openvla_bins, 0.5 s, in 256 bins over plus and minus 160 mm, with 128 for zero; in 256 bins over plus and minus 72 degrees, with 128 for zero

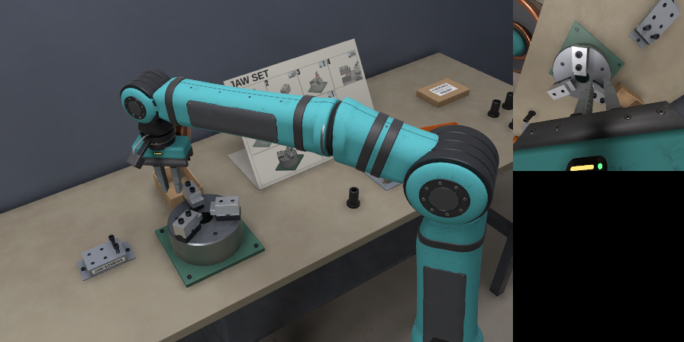R -184 33 1065, 8 78 62, -98 -4 19, 20. Camera 858, -7 -78 -62

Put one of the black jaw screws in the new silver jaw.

59 151 141 120 47 64 46
